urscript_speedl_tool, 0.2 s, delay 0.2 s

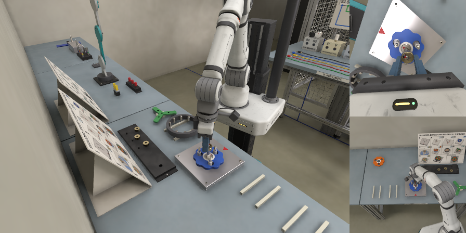R 91 529 581, 1 100 -1, -26 -1 -97, 31. Camera 619, -3 56 82, 100 4 0

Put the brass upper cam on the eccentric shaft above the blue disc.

speedl(in_tool([0.002, -0.001, 0.024, 0.00, 0.00, 0.00]), a=5)
rq_move(214)
